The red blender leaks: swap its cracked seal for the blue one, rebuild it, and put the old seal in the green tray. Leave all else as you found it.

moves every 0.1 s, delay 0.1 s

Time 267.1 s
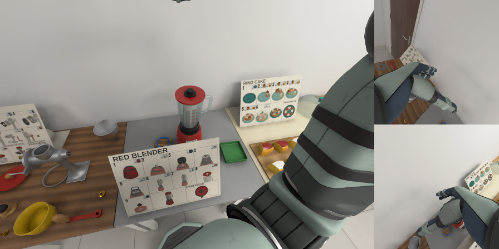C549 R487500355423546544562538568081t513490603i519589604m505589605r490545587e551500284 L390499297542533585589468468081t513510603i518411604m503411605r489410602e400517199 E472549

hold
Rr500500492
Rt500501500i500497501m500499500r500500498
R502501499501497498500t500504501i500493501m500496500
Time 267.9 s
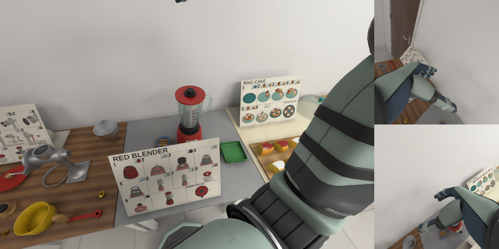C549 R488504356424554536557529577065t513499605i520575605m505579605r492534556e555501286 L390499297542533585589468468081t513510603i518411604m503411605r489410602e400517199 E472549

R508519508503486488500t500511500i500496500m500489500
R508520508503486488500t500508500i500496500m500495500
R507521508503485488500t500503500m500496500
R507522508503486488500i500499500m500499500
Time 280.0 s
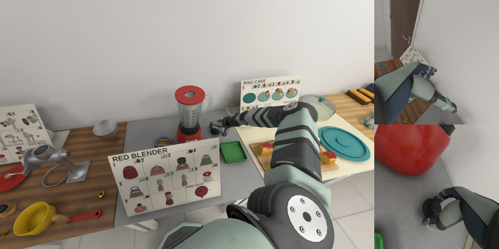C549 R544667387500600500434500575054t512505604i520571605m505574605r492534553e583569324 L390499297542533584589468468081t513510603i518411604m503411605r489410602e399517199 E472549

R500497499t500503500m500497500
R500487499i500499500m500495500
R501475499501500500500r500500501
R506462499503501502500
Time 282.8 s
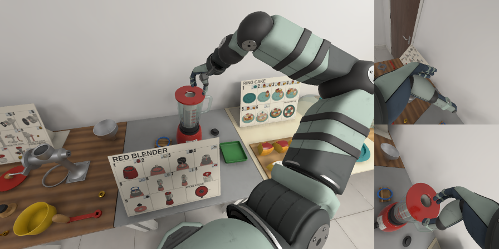C549 R509574366499600501444499583049t512508604i520570605m506570605r492534555e581533313 L390499297542533585589468469081t513510603i518411604m503411605r489410602e400517199 E472549

R498500498
hold
R502500499500500500500
hold
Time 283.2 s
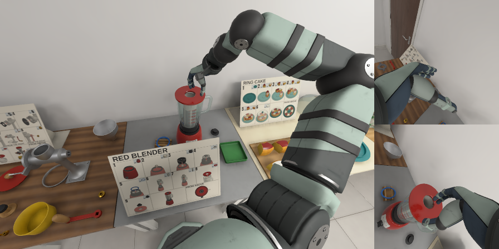C549 R508574366500600500444500583049t512508604i520570605m506570605r492534555e579531313 L390499297542533585589468468081t513510603i518411604m503411605r489410602e400517199 E472549

hold
R500499499
hold
hold
hold
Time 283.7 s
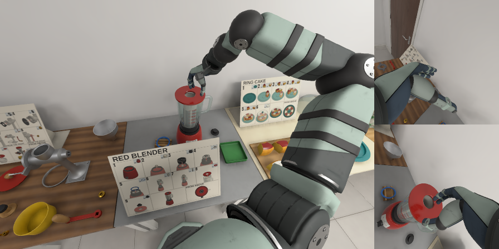C549 R509574366500600500444500583049t512508604i520570605m506570605r492534555e579531313 L390499297542533584589468468081t513510603i518411604m503411605r489410602e400517199 E472549

R500508499t500497500i500504500m500503500
R500517500t500496500i500505500m500504500
R500523500i500504500
R500523500
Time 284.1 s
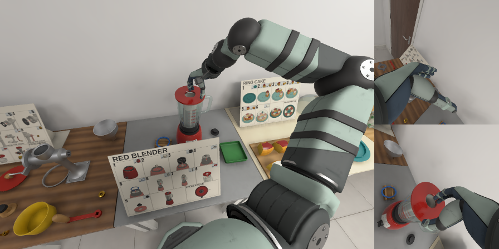C549 R508580366500600500444500583056t512505604i520574605m506574605r492534555e580534315 L390499297542533585589468468081t513510603i518411604m503411605r489410602e400517199 E472549

R500519499
R500513499
R500507498
hold
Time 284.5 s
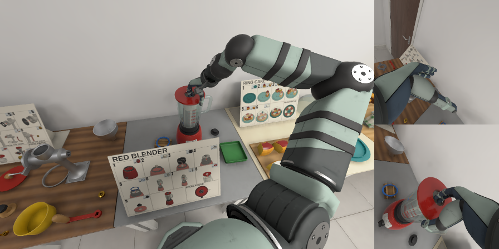C549 R508586366500600500444500583057t512505604i520574605m506574605r492534555e581536315 L390499297542533584589468468081t513510603i518411604m503411605r489410602e400517199 E472549

hold
hold
Rt500506500i500497500m500496500
Rt500507500i500495500m500495500
Ri500495500m500495500
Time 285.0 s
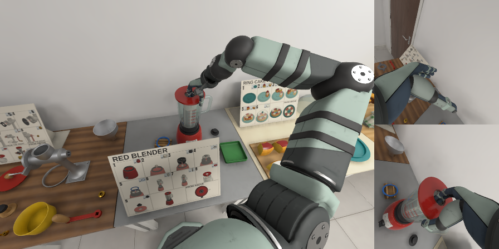C549 R508586366500600500444500583050t512509604i520572605m506571605r492534555e581536315 L390499297542533584589468468081t513510603i518411604m503411605r489410602e400517199 E472549

Rt500505500i500495500m500495500
Rt500504500i500495500m500495500
Rt500499500i500495500m500495500
Ri500501500m500498500
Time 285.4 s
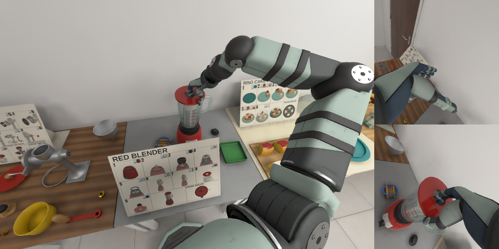C549 R508586366500600500444500583043t512511604i520567605m506566605r492534555e581536315 L390499297542533584589468468081t513510603i518411604m503411605r489410602e400517199 E472549

Rt501508500i500497500m500497499r500500499
Rt501518498i499493499m500494498r500500497
Rt502524495i499489498m499491497
Rt501522495
Rt501522495i500489498m499488497r500500498
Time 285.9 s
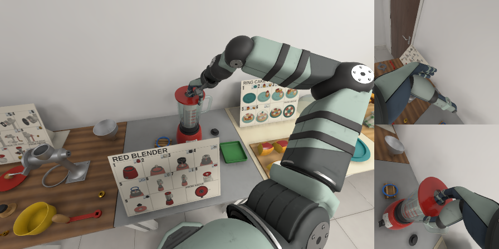C549 R508586366500600500444500583039t513514604i519566605m505565605r492534552e581536316 L390499297542533585589468468081t513510603i518411604m503411605r489410602e400517199 E472549

Rr500500498
Rt500515497i500492499m500492498r500500498
Rt500517497i500491499m500491498r500500498
R501496499t500520496i500490499m500490498r500500498
R501492499t500522495i500489499m499489498r500500498
R500486499m499489497r500501498
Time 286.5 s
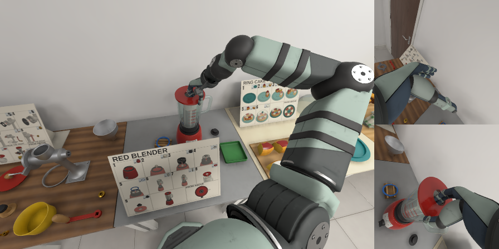C549 R508586366500600499444501583040t513513604i520566605m506565605r492534549e581536315 L390499297542533584589468468081t513510603i518411604m503411605r489410602e400517199 E472549

R500479498
R500479498t501515498i500493499m500492498
R501481499r500501499
R500487499t502517497m499491498
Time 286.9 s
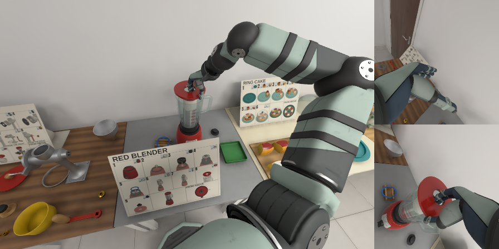C549 R508577366500600500444500583040t511513605i520566605m506565606r492535548e580532314 L390499297542533585589468468081t513510603i518411604m503411605r489410602e400517199 E472549

R501493499t502519496i499492499m499490497r500501499
Rt503522495i499491498m499489497
Ri499490499
Ri500490498
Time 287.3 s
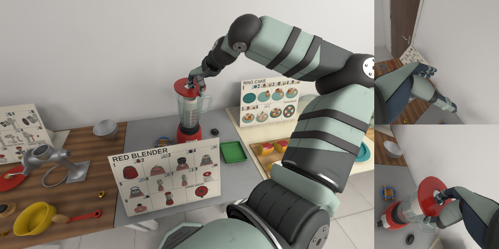C549 R508576366500600500444500583039t512513604i519565605m506565605r492536547e579532313 L390499297542533584589468468081t513510603i518411604m503411605r489410602e400517199 E472549

Rt502522495
hold
R507499501
R521499504
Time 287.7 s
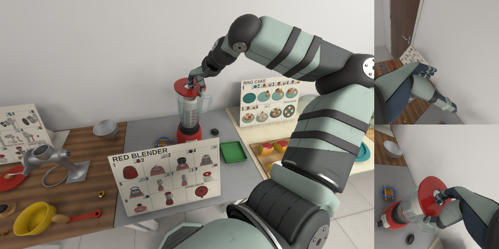C549 R508576366500600500444500583039t512514604i520565605m506565605r492536547e579532313 L390499297542533584589468468081t513510603i518411604m503411605r489410602e400517199 E472549

R536498510
R547497515500501500500
R552498520500502500500
R552498524501502500500
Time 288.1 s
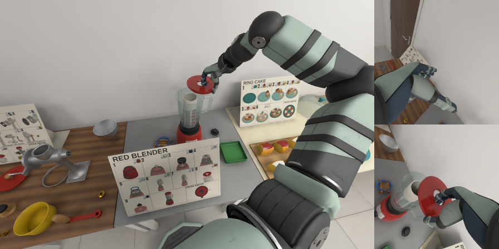C549 R527575373500600500445500584039t512514604i520565605m506565605r492536547e589537310 L390499297542533584589468468081t513510603i518411604m503411605r489410602e399517199 E472549

R550500527501502500500e510513499
R548502529500502500500e504510502
R545507530500502499500
R542512532501502499500
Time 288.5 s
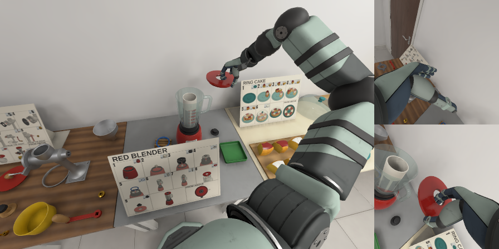C549 R548577385499600500447500585039t512514604i520565605m506565605r492536547e591542310 L390499297542533584589468468081t513510603i518411604m503411605r489410602e399517199 E472549

R538519533501503499500
R534527533500503500500
R527535530500502500500
R519542527501502500500
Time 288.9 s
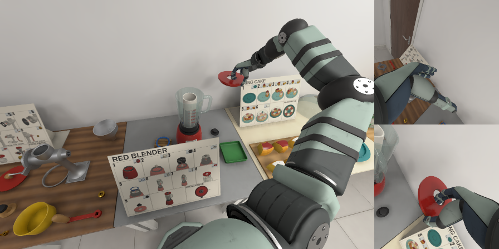C549 R562588400500600499450501587039t512514604i520565605m506565605r492536547e587544315 L390499297542533585589468468081t513510603i518411604m503411605r489410602e399517199 E472549

R510548522501502500500
R504552517501502500500
R498553512501502500500
R494553509501502500500
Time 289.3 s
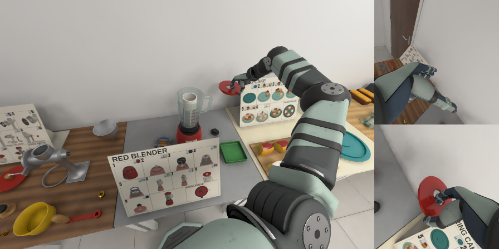C549 R565607407500600500452500588039t512514604i520565605m506565605r492536547e585550319 L390499297542534584589468468081t513510603i518411604m503411605r489410602e399517199 E472549

R490554506
R488554504
R486554502501501501500
R484553500
